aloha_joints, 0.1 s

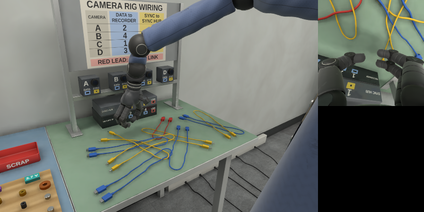R joints 102 17 -123 89 -53 6 48, 867 -13 853, 14 10 -98, -41 91 4, 27, tips 0 -26 159, 15 24 160, -15 24 160. Torso joints 706. Base. Camera 63 336 1296, 78 -50 -38, -53 -85 2
[1.774, 0.304, -2.138, 1.549, -0.925, 0.099, 0.838, 0.18, 0.000, -0.026, 0.159, 0.015, 0.024, 0.160, -0.015, 0.024, 0.160, 0.706, 0.000, 0.000, 0.000]

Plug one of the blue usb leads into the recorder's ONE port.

[1.784, 0.382, -2.119, 1.628, -0.986, 0.045, 1.072, 0.18, 0.000, -0.026, 0.159, 0.015, 0.024, 0.160, -0.015, 0.024, 0.160, 0.705, 0.000, 0.000, 0.000]
